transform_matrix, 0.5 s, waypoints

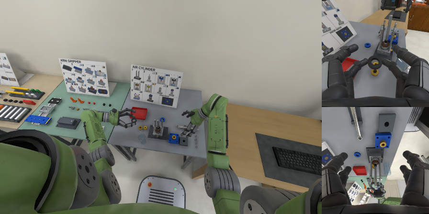R 457 -91 179, 0 41 -91, -100 0 0, 119, tips 18 -68 146, 18 68 147, -18 68 147, -18 -68 147. L 466 247 149, 26 -90 -34, -96 -28 0, 74, tips 18 45 147, 18 -45 146, -18 -24 147, -18 24 147. Base. Camera 105 12 826, 58 8 -81, 14 -99 0
right matrix: 0.000 -1.000 -0.001 0.457 -0.914 -0.001 0.406 -0.091 -0.406 0.000 -0.914 0.179; gripper: 0.119; thumb: 0.018 -0.068 0.146; index: 0.018 0.068 0.147; middle: -0.018 0.068 0.147; ring: -0.018 -0.068 0.147
left matrix: 0.096 -0.960 0.264 0.466 -0.324 -0.281 -0.903 0.247 0.941 0.001 -0.338 0.149; gripper: 0.074; thumb: 0.018 0.045 0.147; index: 0.018 -0.045 0.146; middle: -0.018 -0.024 0.147; ring: -0.018 0.024 0.147
base: 0.000 0.000 0.000

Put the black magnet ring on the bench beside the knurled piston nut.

right matrix: 0.001 -1.000 -0.001 0.457 -0.914 -0.001 0.406 -0.091 -0.406 0.001 -0.914 0.179; index: 0.018 0.067 0.147; middle: -0.018 0.067 0.147; ring: -0.018 -0.067 0.147
left matrix: 0.106 -0.952 0.287 0.466 -0.329 -0.306 -0.893 0.265 0.938 0.001 -0.346 0.093; middle: -0.018 -0.013 0.144; ring: -0.018 0.013 0.144
